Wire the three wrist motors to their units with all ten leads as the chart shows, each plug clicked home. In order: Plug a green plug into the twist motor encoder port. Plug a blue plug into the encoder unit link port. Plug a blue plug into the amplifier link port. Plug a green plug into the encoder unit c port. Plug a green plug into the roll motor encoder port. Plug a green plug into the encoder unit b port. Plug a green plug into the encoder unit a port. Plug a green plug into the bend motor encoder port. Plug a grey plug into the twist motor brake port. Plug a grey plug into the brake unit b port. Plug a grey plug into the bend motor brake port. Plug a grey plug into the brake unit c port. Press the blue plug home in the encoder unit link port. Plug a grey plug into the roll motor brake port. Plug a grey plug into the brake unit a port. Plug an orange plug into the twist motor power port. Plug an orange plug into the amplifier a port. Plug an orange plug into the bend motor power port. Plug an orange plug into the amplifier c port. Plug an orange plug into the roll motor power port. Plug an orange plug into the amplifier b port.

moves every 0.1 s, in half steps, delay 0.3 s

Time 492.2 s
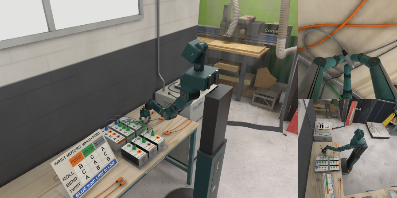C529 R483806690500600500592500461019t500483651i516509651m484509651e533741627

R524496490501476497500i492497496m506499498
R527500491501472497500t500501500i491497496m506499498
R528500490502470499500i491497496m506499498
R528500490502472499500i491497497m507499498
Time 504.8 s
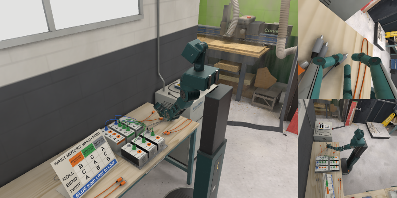C529 R544804709572567517553462424026t500479653i518511652m482511652e539742628

hold
R500504500500502500500
R502508499500504500500
R500512500499504498500
R500512500499504498500
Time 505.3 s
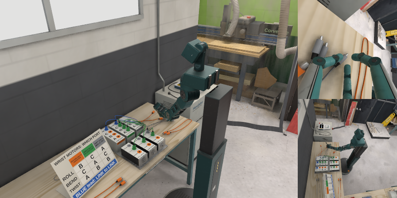C529 R543805709572567516552463423026t500479653i518511652m482511652e539742628

R500510500500504500500
R500508500
R500506500
hold
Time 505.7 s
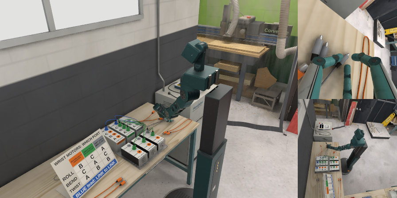C529 R544807709573567514549463421026t500479653i518511652m482511652e537740630

hold
hold
R498500501t500502499i499499499m501499499
Rt500505498i494497498m506497498
R497502503t500501500i499500500m501500500
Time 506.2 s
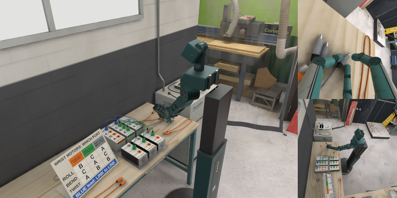C529 R544808709573567513549463421026t500479653i518511652m482511652e537739631

Rt500503499i496498499m504498499
R498502501t500499501i501501501m499501501
R498502501t500502499i498499499m502499499
R500502500t500498501i502501501m498501501
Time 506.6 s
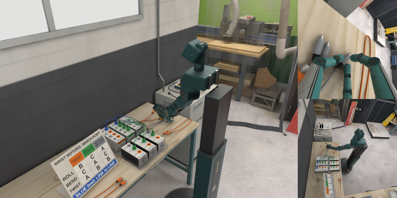C529 R543808709573567514549463421020t500481652i516509651m484509651e537739632

R500502500t500499501i501501501m499501501
Rt500499501
R501502502
hold
